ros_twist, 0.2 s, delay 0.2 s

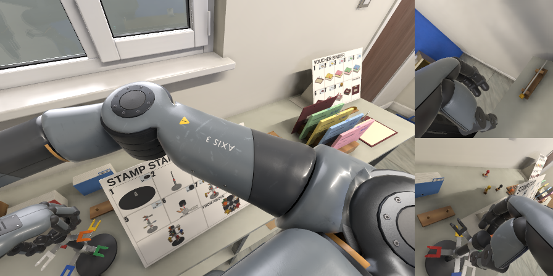R 381 193 206, 0 0 -100, 43 -90 0, 41, tips 17 18 123, 26 76 124, 6 76 124, -13 41 65. L 378 445 262, 0 0 -100, 91 -42 0, 42, tips 16 -18 123, 26 -76 124, 6 -76 124, -13 -40 67. Base. Camera 120 -40 621, 61 -35 -72, -49 -87 0

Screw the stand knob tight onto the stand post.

right_twist: {linear: {x: 0.002, y: 0.000, z: -0.001}, angular: {x: 0.00, y: 0.00, z: 1.24}}
right_gripper: {position: 0.041}
right_thumb: {thumb_x: 0.000, thumb_y: 0.000, thumb_z: 0.000}
right_index: {index_x: 0.000, index_y: 0.000, index_z: 0.000}
right_middle: {middle_x: 0.000, middle_y: 0.000, middle_z: 0.000}
right_ring: {ring_x: 0.000, ring_y: 0.000, ring_z: 0.000}
left_twist: {linear: {x: 0.000, y: 0.000, z: 0.000}, angular: {x: 0.00, y: 0.00, z: 0.00}}
left_gripper: {position: 0.042}
left_thumb: {thumb_x: 0.000, thumb_y: 0.000, thumb_z: 0.000}
left_index: {index_x: 0.000, index_y: 0.000, index_z: 0.000}
left_middle: {middle_x: 0.000, middle_y: 0.000, middle_z: 0.000}
left_ring: {ring_x: 0.000, ring_y: 0.000, ring_z: 0.000}
cmd_vel: {linear: {x: 0.000, y: 0.000}, angular: {z: 0.00}}
